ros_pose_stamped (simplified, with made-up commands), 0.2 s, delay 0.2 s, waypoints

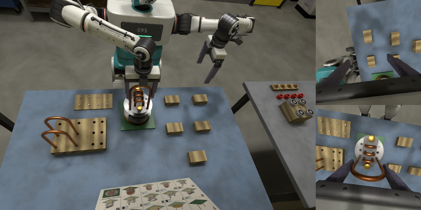R 458 -19 247, 0 0 -100, -3 100 0, 101. L 330 308 280, 0 0 -100, 100 4 0, 128. Base. Camera 898 -77 872, -52 18 -84, 11 98 15
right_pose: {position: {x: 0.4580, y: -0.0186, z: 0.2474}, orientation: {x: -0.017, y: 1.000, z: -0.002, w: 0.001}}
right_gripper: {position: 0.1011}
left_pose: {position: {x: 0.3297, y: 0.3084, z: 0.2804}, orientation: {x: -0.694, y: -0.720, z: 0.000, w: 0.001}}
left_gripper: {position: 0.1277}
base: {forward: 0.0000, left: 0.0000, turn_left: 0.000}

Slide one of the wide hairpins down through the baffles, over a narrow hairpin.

right_pose: {position: {x: 0.4579, y: -0.0187, z: 0.2073}, orientation: {x: -0.017, y: 1.000, z: 0.000, w: 0.001}}
right_gripper: {position: 0.0904}
left_pose: {position: {x: 0.3298, y: 0.3084, z: 0.2806}, orientation: {x: -0.694, y: -0.720, z: 0.000, w: 0.001}}
left_gripper: {position: 0.1271}
